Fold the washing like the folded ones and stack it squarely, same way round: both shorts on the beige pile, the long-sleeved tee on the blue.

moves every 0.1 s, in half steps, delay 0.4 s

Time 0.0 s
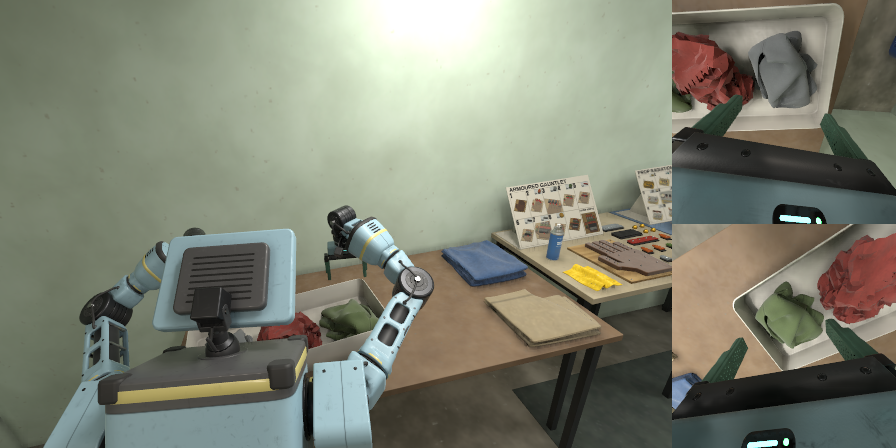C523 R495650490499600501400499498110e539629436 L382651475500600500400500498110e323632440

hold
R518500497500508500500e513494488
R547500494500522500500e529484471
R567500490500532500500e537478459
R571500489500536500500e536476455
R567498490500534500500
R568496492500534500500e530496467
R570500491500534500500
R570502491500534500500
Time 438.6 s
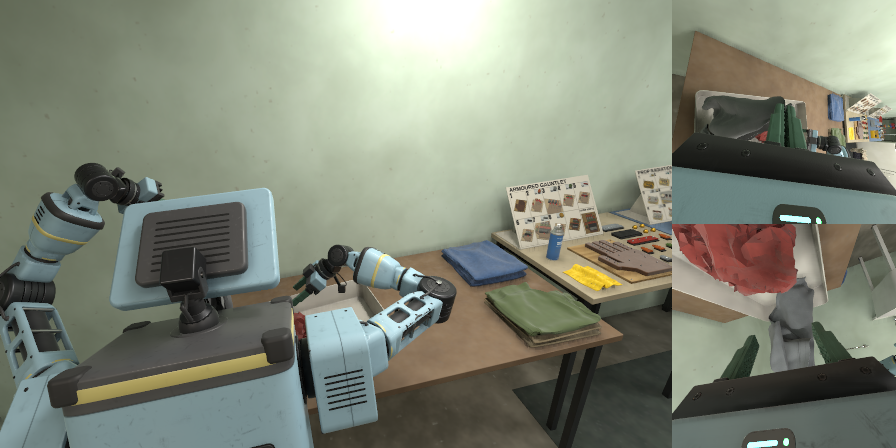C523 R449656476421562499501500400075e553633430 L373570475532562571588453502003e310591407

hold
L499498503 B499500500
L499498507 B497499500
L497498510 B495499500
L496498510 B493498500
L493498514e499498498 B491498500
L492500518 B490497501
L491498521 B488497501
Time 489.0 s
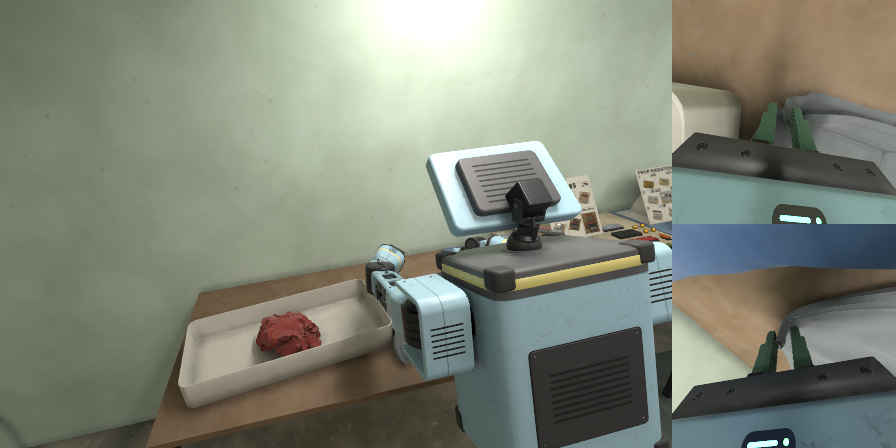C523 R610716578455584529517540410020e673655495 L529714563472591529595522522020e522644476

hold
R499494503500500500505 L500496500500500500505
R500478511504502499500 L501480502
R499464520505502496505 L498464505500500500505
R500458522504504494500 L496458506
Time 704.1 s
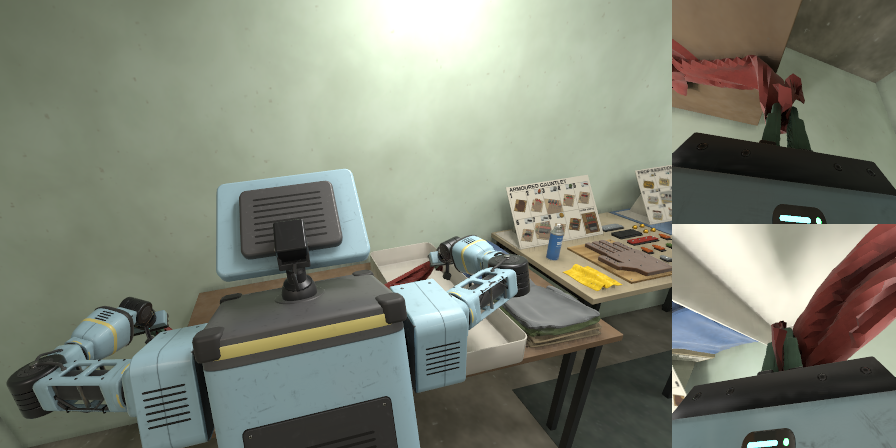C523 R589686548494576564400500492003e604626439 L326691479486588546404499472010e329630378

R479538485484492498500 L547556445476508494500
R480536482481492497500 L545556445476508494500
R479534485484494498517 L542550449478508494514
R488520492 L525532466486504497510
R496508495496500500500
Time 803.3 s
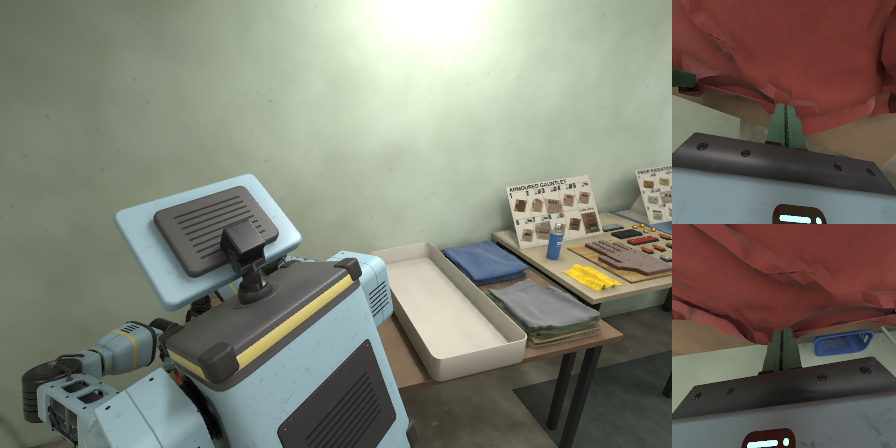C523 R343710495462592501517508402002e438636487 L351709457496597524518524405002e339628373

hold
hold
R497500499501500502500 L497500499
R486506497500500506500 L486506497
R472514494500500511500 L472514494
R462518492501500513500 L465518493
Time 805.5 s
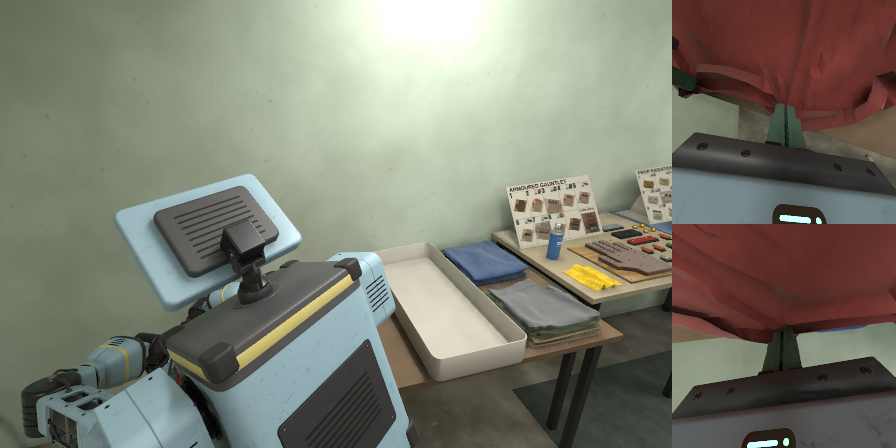C523 R330718493443582501515512402002e432647476 L339717455496597524517524405003e339634371

R493482499 L490482497e496484495
R483460496500500500505 L480458493500500500505
R492442497500500494500 L485444495
R515442500501500487503e504448531 L504446499
R529442508500500483500 L517442506
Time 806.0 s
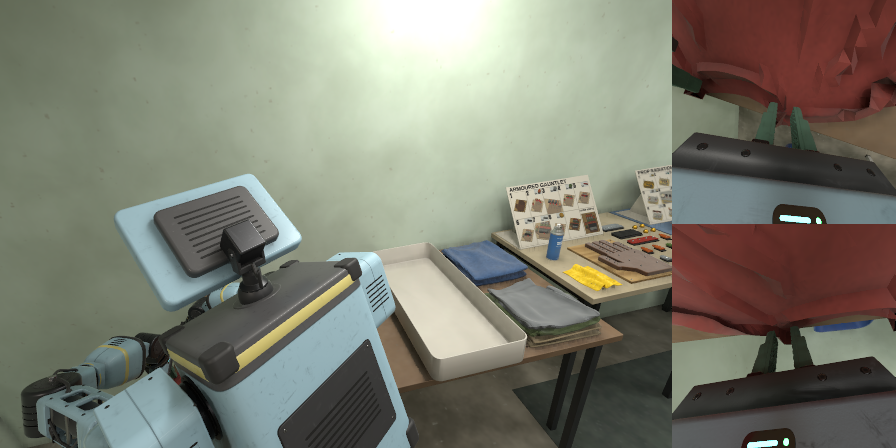C523 R329717493443582501515512402020e432646476 L338716455496597524517524405020e339633371

R533444506499500481500 L520442507500500500505
R532444504499500481500 L519442505e497464499
R530442505500500483504 L518442501
R546456503498506486500 L516456485498506501500
R566476499496514491500e548454556 L513476462496512501500
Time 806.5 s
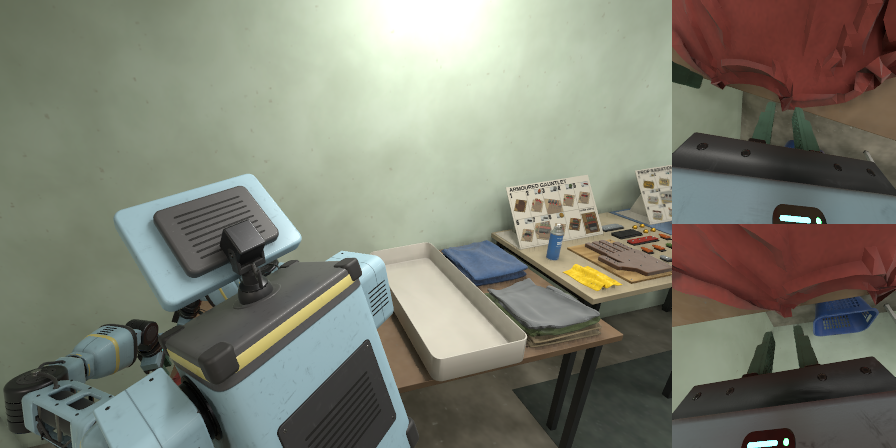C523 R333702493452588501516510402028e433634482 L339701455495597524517525405030e337625368

R583490497495518493500 L511488446495518504504
R590490494495520493500 L510488438495520504500
R594492492494520491504 L512488433494522502500
R594488492495522493500e563462544 L512486433493522503500
R594488492495522493500 L512488433493522505503
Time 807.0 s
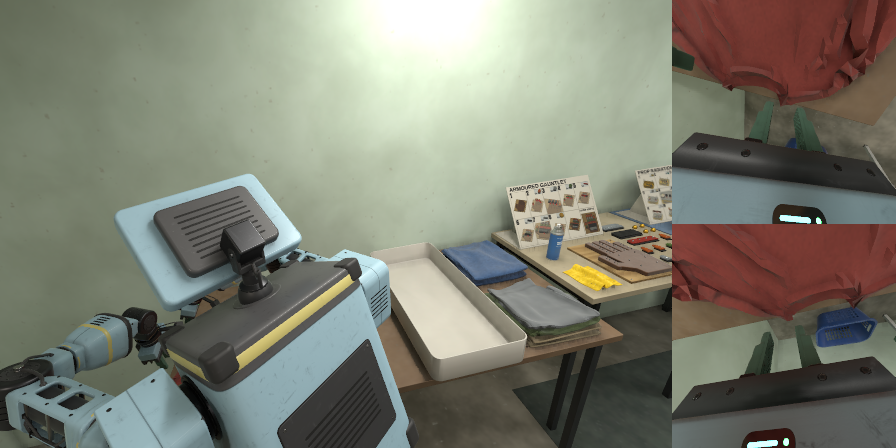C523 R347692493462593503508507401032e443622494 L343691449496597523509523403034e335618362

R592486493495522493500 L512488435493522505500e492480449
R591486491494522491504 L511488435494522502500
R593486491494522491500e561472523 L513486436494520502500
R592486489495522493500 L513486436493520505504
R594486488495522493500 L512488439493522505500
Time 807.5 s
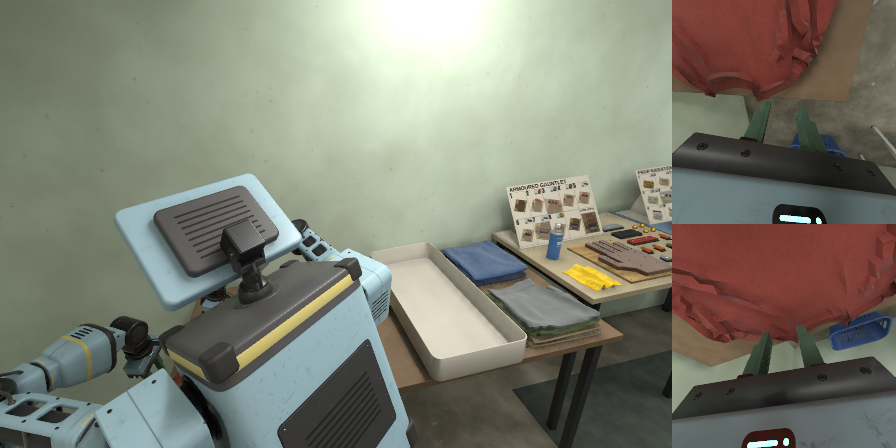C523 R372689491469595506489503401036e461613505 L346687431496598519489518402037e332614348

R597492489494522491503 L512492439493522503500
R594490492494522491500e566484514 L510486440494522502500
R594490492495522493500 L511486437494522502504
R593488491495522493500 L512488435493520505500
R593486491497522493504 L511486435493520505500
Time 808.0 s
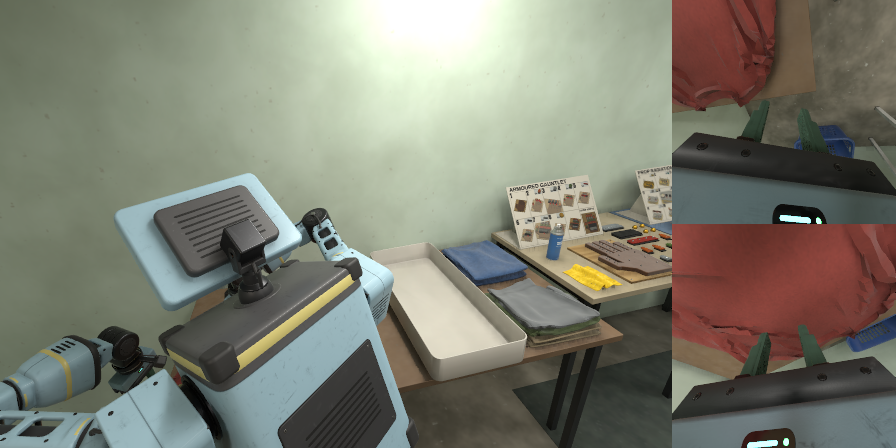C523 R397685488476597508469500405043e478608511 L349684414496599514469512406041e332611334

R592488493494522491500 L511488435493522503500e512492444
R590486494494520491500 L511488435493522503503
R590486494495522493500e580498496 L511486435495522504500
R592486493497522493504 L511486435495522504500
R596488492496522491500 L511488435493520505500e522504442
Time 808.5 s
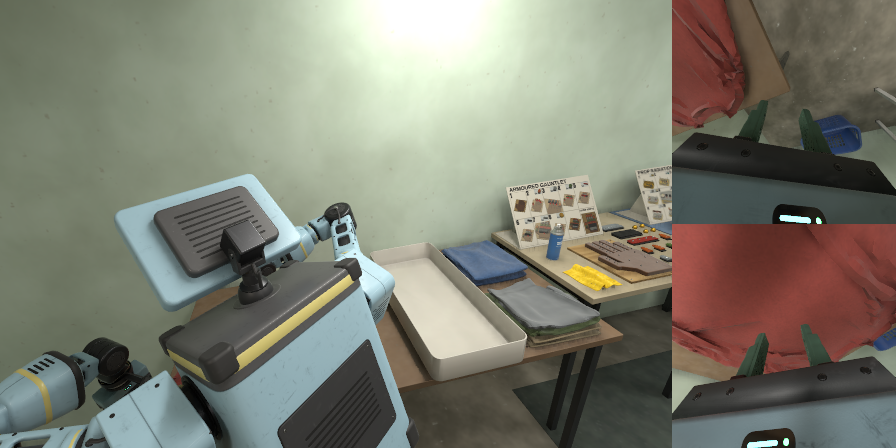C523 R422682486484598508450499413047e498606513 L352681396495599510450506414045e334611318

R579490492495518493500 L508488451495516504500
R539496495 L505496474496508501500
R510502498499502498500 L501502493497502499505
hold
hold
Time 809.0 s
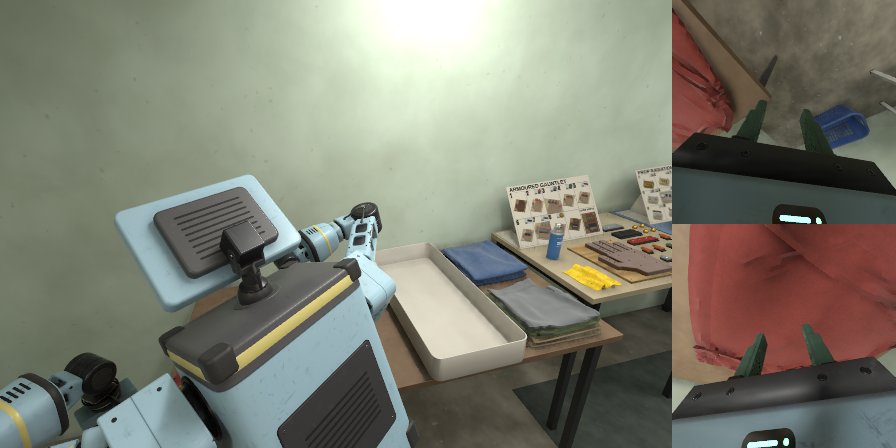C523 R446678484491599507435499424051e520608510 L355677380492599508435500424048e339612302

L500500500500500500497
hold
hold
hold
B500501498
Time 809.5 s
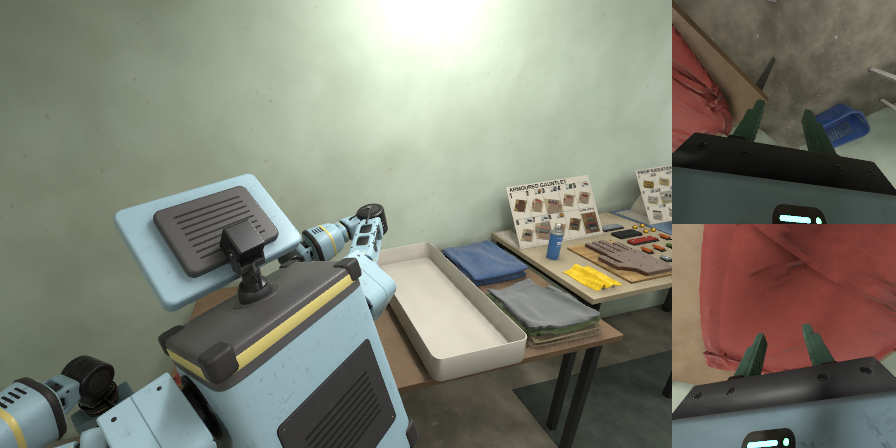C523 R448678483491599507434499425051e521608510 L355677379492599507434500425050e339612302

B498504490
B496509477
B493514464
B492519453
B490523443
B489527434
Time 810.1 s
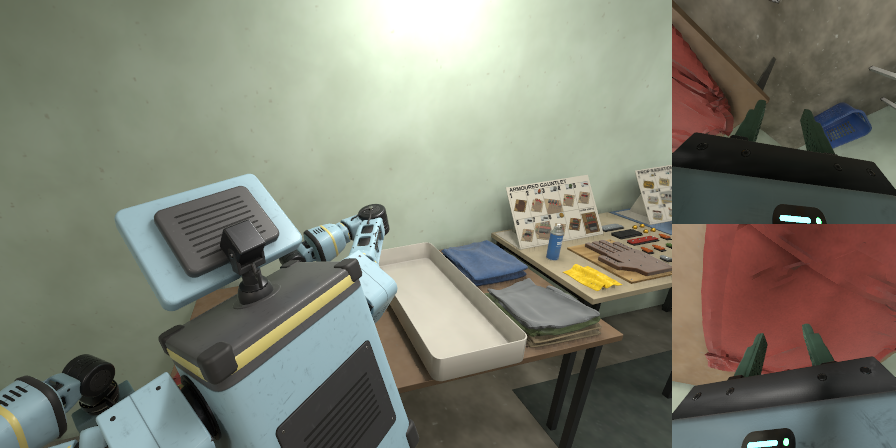C523 R450679483492599507432499427051e525608507 L354677381493600507432500427050e336612304

B488529428
B488531425
B488531424
B488531424
B488530426
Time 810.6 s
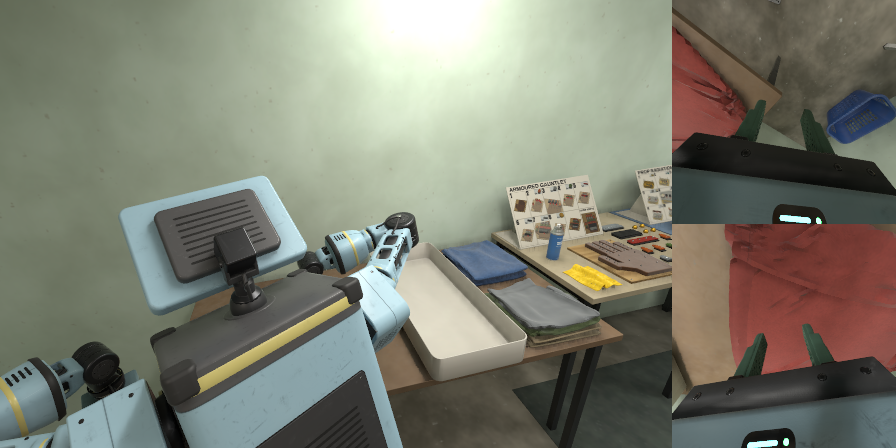C523 R469678470493599508417499444051e547608477 L353677392494600508417500444050e318612321

B489528431
B490525439
L501500502 B492521448
B493517458
B495512470
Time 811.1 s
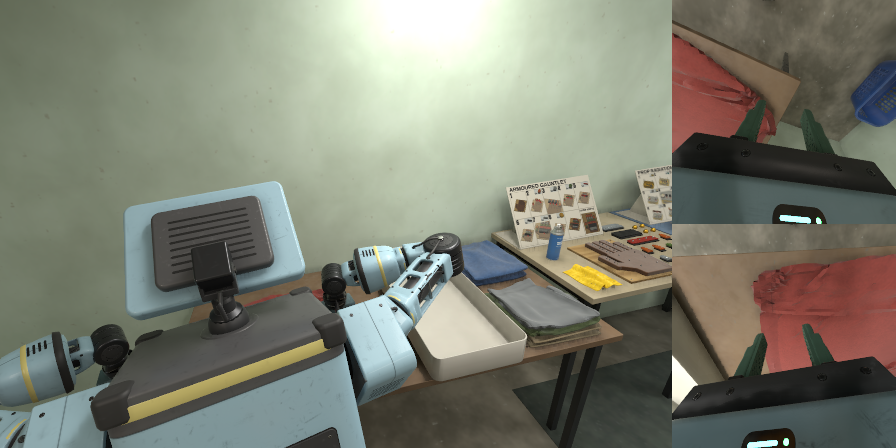C523 R487678449496599510405499469051e564608435 L354677406497600509405500469050e301612347

B497507483
hold
hold
hold
hold
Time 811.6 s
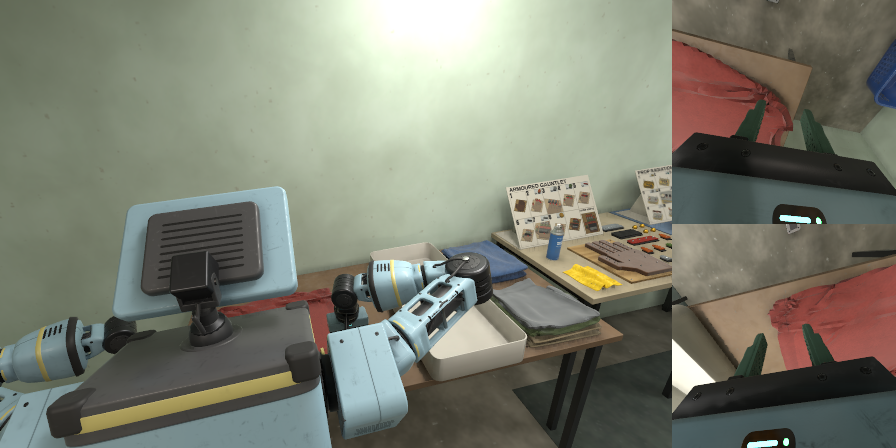C523 R493678437497599511402499482051e568608412 L356677413498599510402500482050e295612362

hold
R501508502500486500504 L507508501500514500500
R504518505500474500500 L516516507498526501500
R505522507500468500500 L519520510498532501500
R503520507500468500500 L518518508498532501500
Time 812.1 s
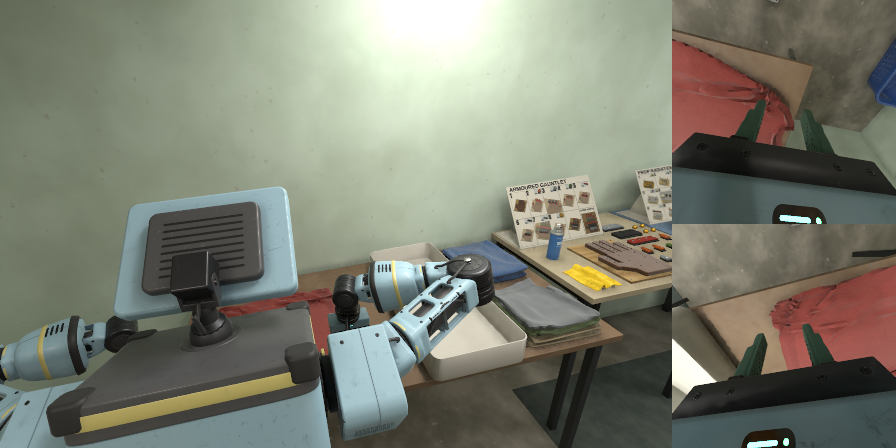C523 R493678437497599510402499482051e568608412 L356677413498599510402500482050e296612362

R502520506500468500500 L517518506499532503500
R502520506500468500500 L516518507499532503505
R505520507500468500500 L516520509498532501500
R505522507500468500503 L516520509498532501500
R502522506500468500500 L516520507498532501497e510496526
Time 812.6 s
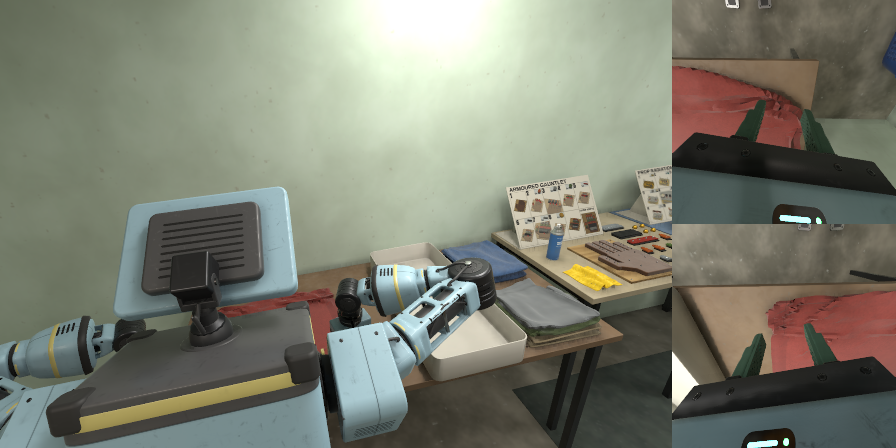C523 R494684438495599509410499456055e569611412 L360682415500600509400499510050e297612369

R502520506500468500500 L514518507498532501500
R504520505500468500500 L514518507498532501500
R503518507500468500503 L515520505499532503500
R503518507500468500500 L514520507499532503500
R503518507500468500500 L515518509498532501500
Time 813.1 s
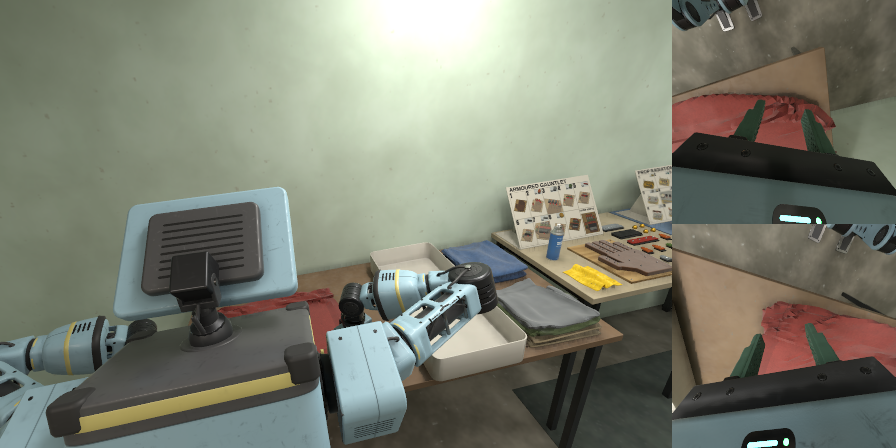C523 R495689440493599507427499431058e569614411 L364687417501600507408498539052e300613375

R505520507500468500500 L515518509498532501504
R505520507500468500503 L516516507498532501500
R504520505500468500500 L515516505498532501497
R502520506501468502500 L515518505498532501500
R503520507502468499500 L514520507498532501500e517500526
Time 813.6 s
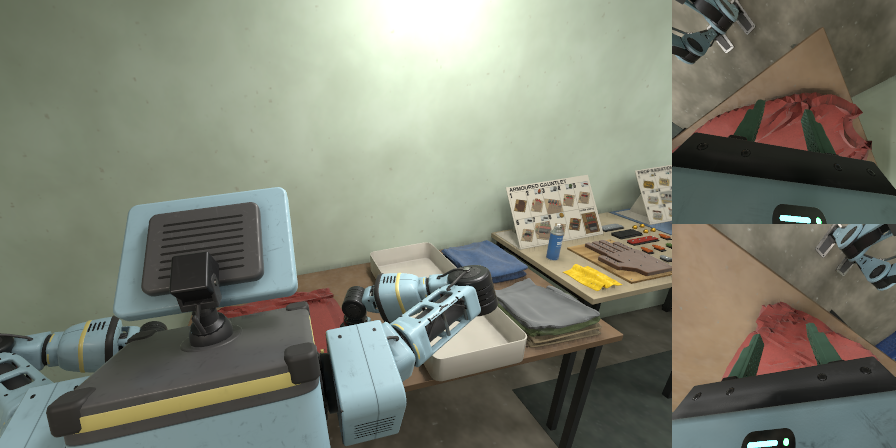C523 R496694442491599504451499413061e569615412 L368692419501600505424498565056e303614382

R505520507502468499503e499516503 L515520509498532501500
R505518507500468500500 L516518509499532503500
R506520504498468501500 L517522506499532503500
R503516507500468500500 L516518509498532501505
R504520505500468500503 L514520507498532501500
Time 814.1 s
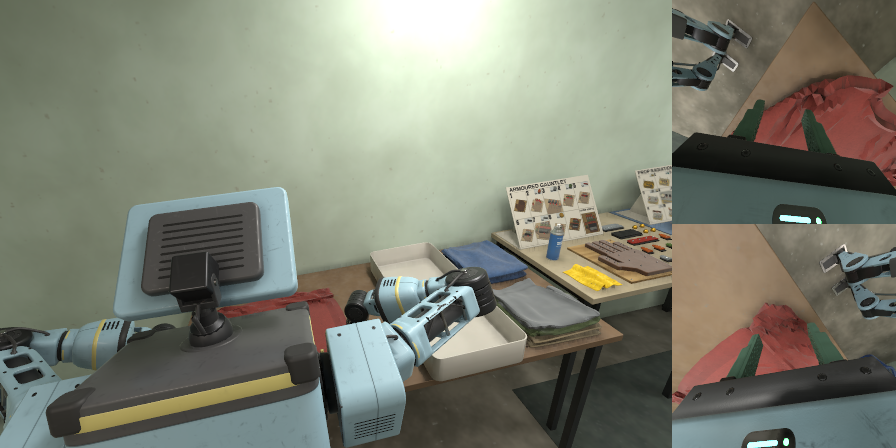C523 R497700444490599502480500402067e568618413 L372697421501600503447498585053e307615389

R504520505500468500500 L514518507498532501496e520500522
R502518506500470500500 L516516507498530501500
R501510504500482500500 L511510506500518500500
R502506499500494500500 L503506501
hold
